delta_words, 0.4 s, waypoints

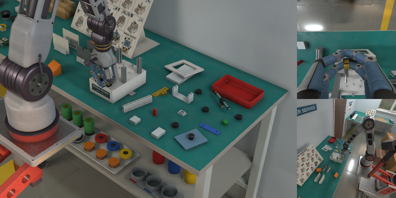R -145 1014 1474, 1 100 1, -76 0 64, 0, tips 18 -7 143, 18 2 141, -18 12 145, -18 -11 145. Base. Camera 1100, 1 59 80, 100 -2 0

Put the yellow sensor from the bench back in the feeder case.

R down 4t500521486i500472480m500461472r500539472 B500500500
